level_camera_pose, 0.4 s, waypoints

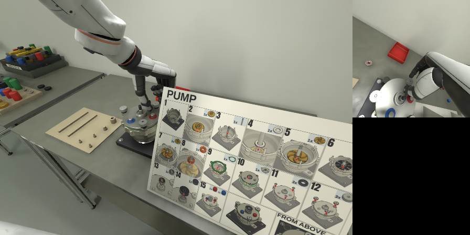R -90 320 483, 0 100 0, 62 0 79, 17, tips 22 40 177, 21 93 178, 9 62 105, -14 57 94, -30 55 85. Camera 1321, -3 63 78, 100 5 0
R477580371500600500562500579017t500500500i500500500m500500500r500500500l500500500

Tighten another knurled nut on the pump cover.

R478580371499600500562500578009t500505500i501495500m500500499
